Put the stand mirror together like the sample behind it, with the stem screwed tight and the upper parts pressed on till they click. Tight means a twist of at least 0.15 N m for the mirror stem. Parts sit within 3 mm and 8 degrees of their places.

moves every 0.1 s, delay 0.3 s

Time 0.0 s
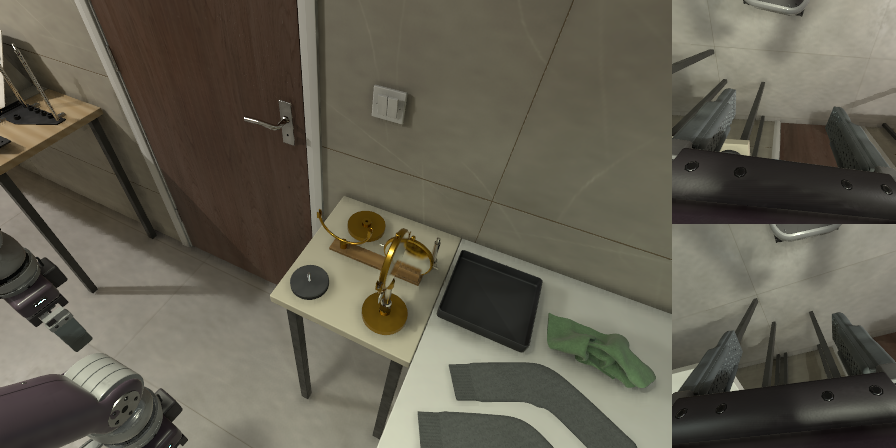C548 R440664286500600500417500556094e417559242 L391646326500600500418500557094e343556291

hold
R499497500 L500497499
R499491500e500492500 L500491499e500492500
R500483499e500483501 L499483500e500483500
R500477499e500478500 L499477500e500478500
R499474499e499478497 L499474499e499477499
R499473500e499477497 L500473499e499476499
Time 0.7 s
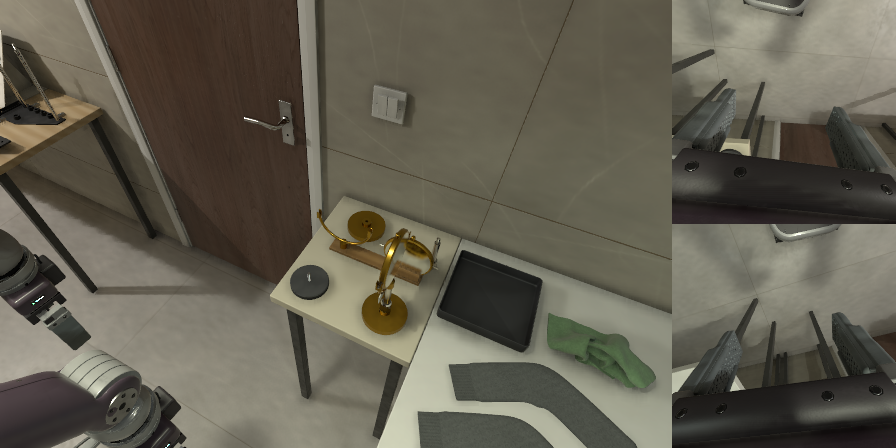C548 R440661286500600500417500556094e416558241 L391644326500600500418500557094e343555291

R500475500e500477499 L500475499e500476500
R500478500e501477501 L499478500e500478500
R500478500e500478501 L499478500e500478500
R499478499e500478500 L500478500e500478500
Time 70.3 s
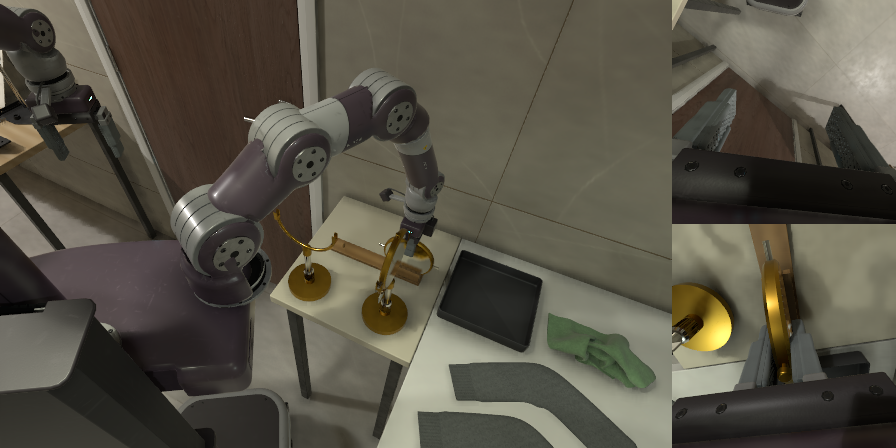C548 R549697407500600500547500588018e518582386 L382621405500600499400500491094e367531347

R499494499
R499486499
R499477499
R500470500
R499469499
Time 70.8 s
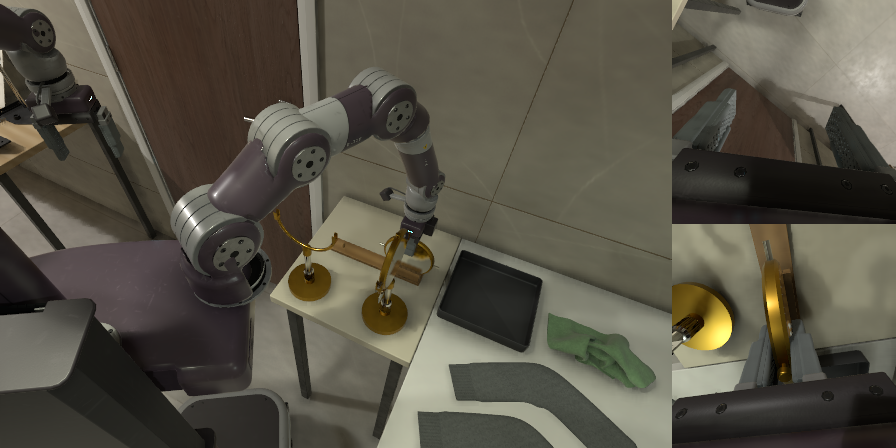C548 R549696407500600500547500588018e518581385 L382621405500600499400500491094e367531347

R499473499
R499482499
hold
hold
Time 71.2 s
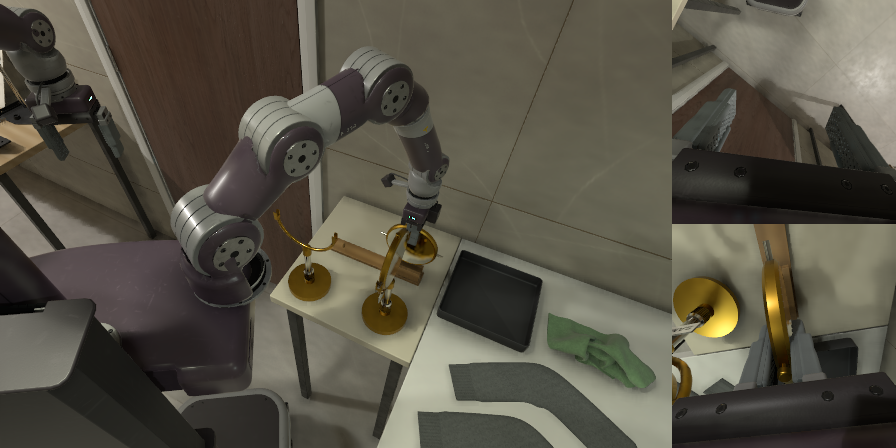C548 R549684407501600500547500588018e515573384 L382621405500600499400500491094e367531347

hold
hold
R487492504
R474486509
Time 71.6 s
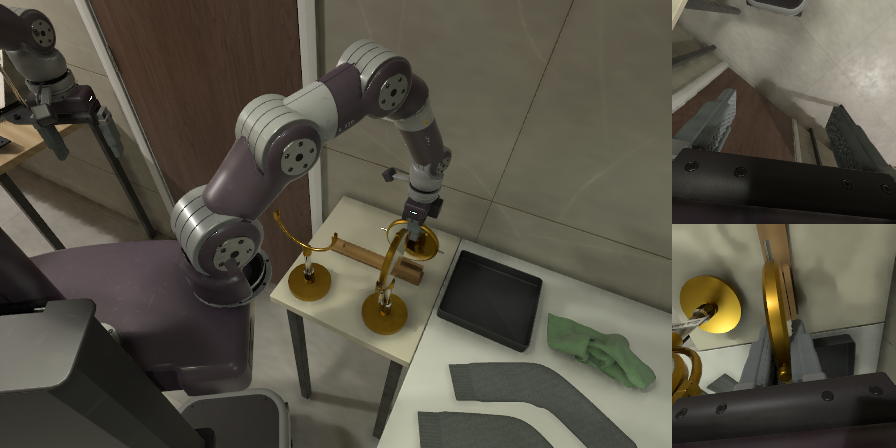C548 R549681407500600500547500588018e514570383 L382621405500600499400500491094e367531347

R462482512
R456479514500500500500
R453477514
R451477511499500500500
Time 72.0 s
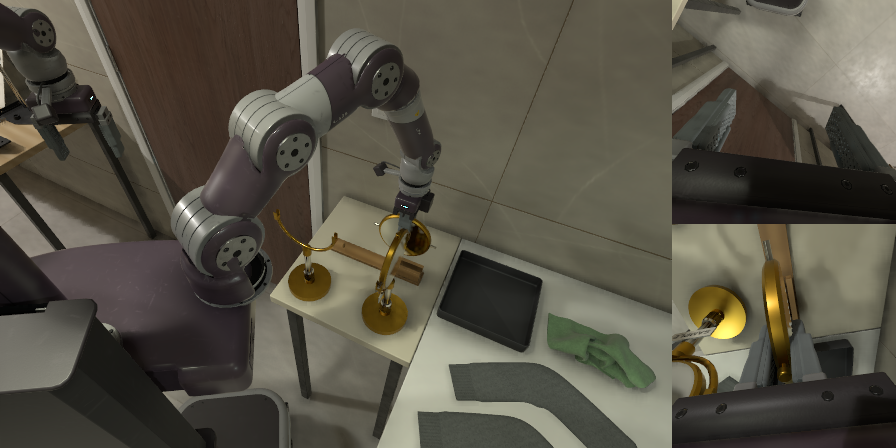C548 R542678410501600500547500588018e510567384 L382621405500600499400500491094e367531347

R451477505
R451476498500500500500
R451476491500500500500
R452476486
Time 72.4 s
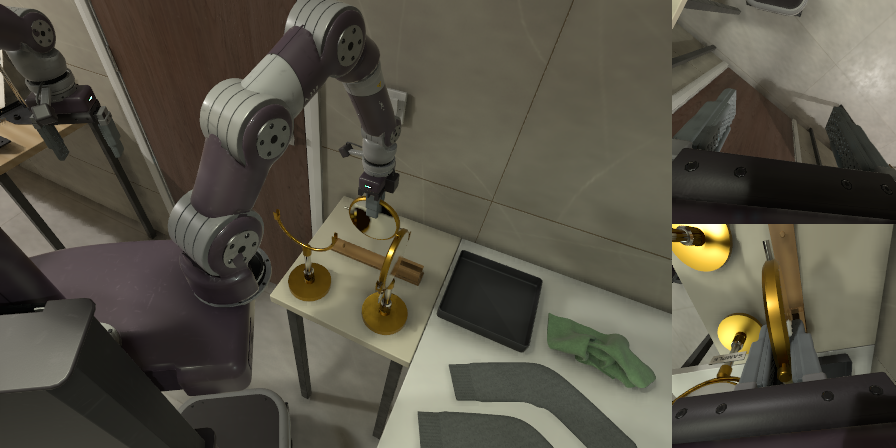C548 R522669416502600499547500588018e497556387 L382621405500600499400500491094e367531347

R453477482
R455478480499500500500
R462482482
R471486486
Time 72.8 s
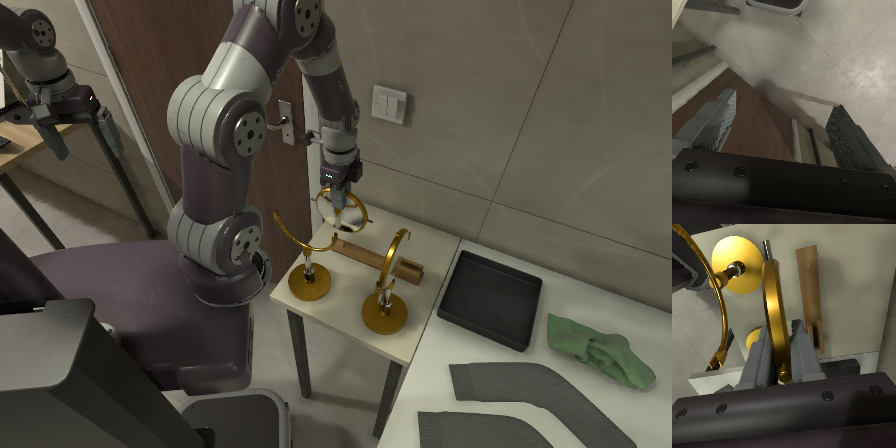C548 R502660412503600500547499588018e483546382 L382621405500600499400500491094e367531347

R484492492
hold
hold
hold
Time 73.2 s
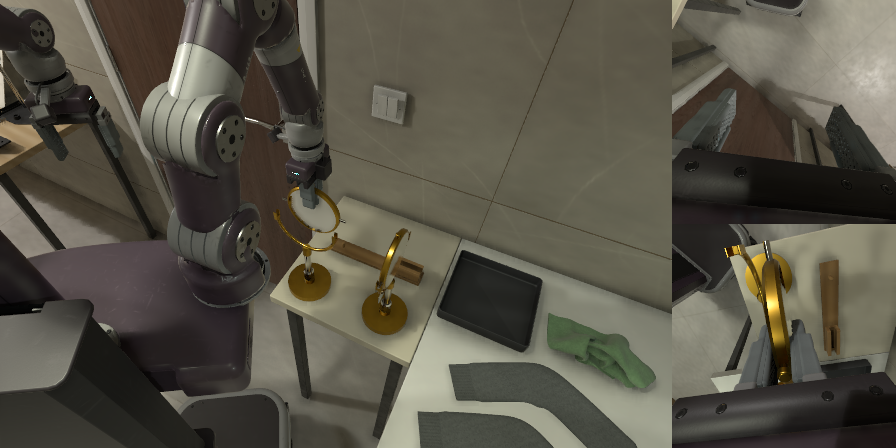C548 R488653406504600499547499588018e472538374 L382621405500600499400500491094e367531347

hold
hold
R495499491
R491500483
